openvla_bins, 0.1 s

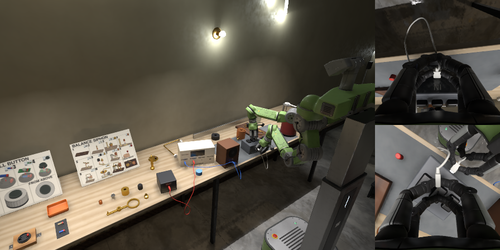R 561 111 1919, 20 91 36, -43 41 -80, 3, tips 18 -8 146, 18 11 146, -18 4 143, -18 -5 143. L 592 214 1870, -15 70 70, -91 17 -37, 0, tips 19 3 147, 18 -5 147, -18 -14 146, -18 13 146. Base. Camera 1085, -1 -89 -45

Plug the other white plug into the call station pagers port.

128 128 128 128 128 128 0 128 128 128 128 128 128 128 128 128 128 128 128 128 128 128 128 128 128 0 128 128 128 128 128 128 128 128 128 128 128 128 128 128 128
